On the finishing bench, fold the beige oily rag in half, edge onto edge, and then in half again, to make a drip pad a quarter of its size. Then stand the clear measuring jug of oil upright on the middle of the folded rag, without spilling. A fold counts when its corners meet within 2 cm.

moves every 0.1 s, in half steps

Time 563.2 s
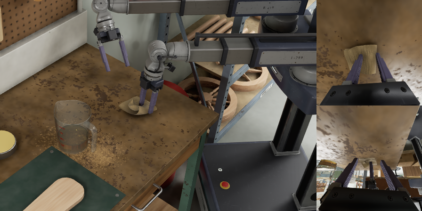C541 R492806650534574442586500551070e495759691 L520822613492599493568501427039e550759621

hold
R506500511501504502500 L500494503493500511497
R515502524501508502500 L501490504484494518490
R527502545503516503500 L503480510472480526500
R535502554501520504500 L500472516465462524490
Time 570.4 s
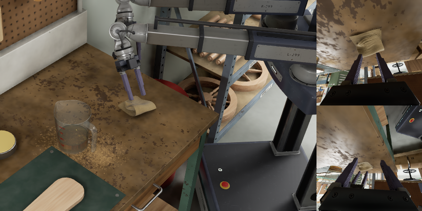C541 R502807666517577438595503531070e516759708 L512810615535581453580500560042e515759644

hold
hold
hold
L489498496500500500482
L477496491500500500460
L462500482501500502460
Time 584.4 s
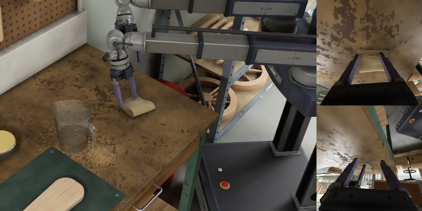C541 R502810667517577438595504531070e516762708 L503821621525595479567499575065e513762634

L504498502
L504498502
L505498503
L507498505
hold
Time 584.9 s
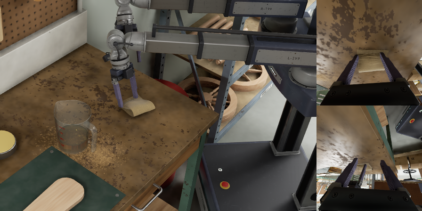C541 R502810666517577438595504531070e516762708 L504821621525595479567499575066e514762635

hold
hold
L503492503496500493500
L503484503488500486494
L506472501479504478500
L513460494474508475490
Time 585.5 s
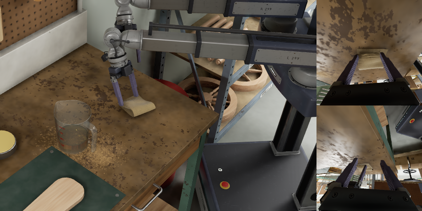C541 R502810666517577438595503531070e516762708 L504819621532591472567499574066e510762639

L532460476474516478483
L552466459480522483486
L555478457488520489500
L542488465496514495500
L520496481
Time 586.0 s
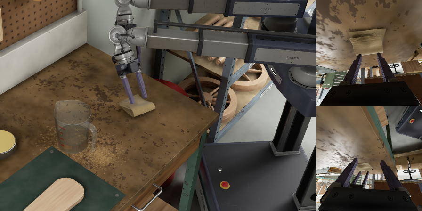C541 R502810666517577438595503531070e516762708 L514813614538581455577500564046e516762641

hold
hold
hold
L501506502505500503500
L501514502511500507500
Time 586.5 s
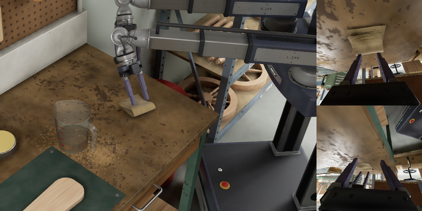C541 R502810666517577438595503531070e516762708 L515814613536582456578499563046e517762640

L500518500515498508500
L498518501515498508500
L498516501516500510500
L500516503513500510500
L501512502512500511500
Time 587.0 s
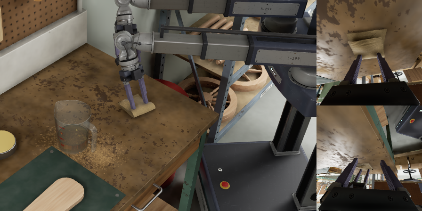C541 R502810666517577438595503531070e516762708 L514818613530590467577498564046e521762635

L500510503510500509500
L500508503508500509500
L500506503506500508500
hold
L502500499
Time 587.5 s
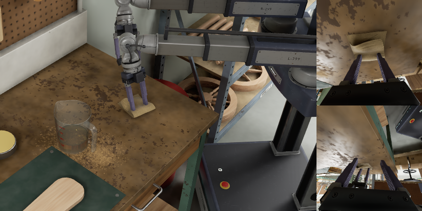C541 R502810666517577438595504531070e516762708 L514820614524593472577499563046e524762632

hold
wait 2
L498498501
L497496505497502500500
L495496509
L495496512
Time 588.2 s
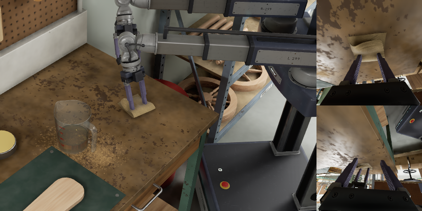C541 R502810666517577438595503531070e516762708 L513820615524593471578500563046e524762634

L493496511
L493498514
L495498512
L496498511
hold
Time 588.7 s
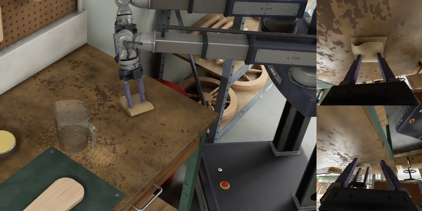C541 R502810666517577438595503531070e516762708 L512820617524593471578500563046e522762636

hold
hold
L500488500491502495490
L496476501481504487490
L486468509478508479482
L477466516481510477474
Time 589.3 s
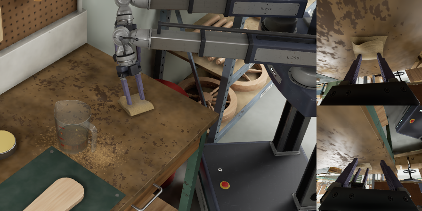C541 R502810666517577438595503531070e516762708 L510817618530587461580499561046e517762642

L471472521488510479500
L472482523496508485500
L478492518501504492500
L488498510505500496500
L494500505
